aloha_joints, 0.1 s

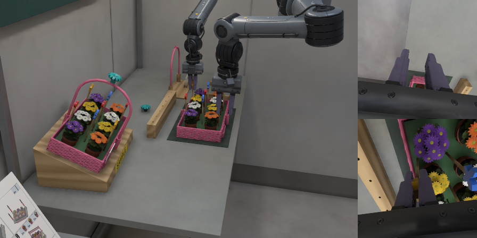R joints 86 15 -121 91 -57 -2 76, 439 -76 146, -3 2 -100, -100 0 3, 11. L joints 95 104 -106 133 -82 -9 29, 239 459 282, 0 0 -100, 100 0 0, 30. Torso joints 632. Base. Camera 154 1691 834, 17 -88 -43, -98 -21 3
[1.650, 1.819, -1.857, 2.325, -1.432, -0.155, 0.499, 0.32, 1.503, 0.267, -2.119, 1.588, -0.991, -0.038, 1.322, 0.12, 0.632, 0.000, 0.000, 0.000]

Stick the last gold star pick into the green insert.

[1.650, 1.819, -1.857, 2.325, -1.431, -0.156, 0.499, 0.32, 1.484, 0.261, -2.125, 1.569, -0.980, -0.047, 1.312, 0.00, 0.632, 0.000, 0.000, 0.000]
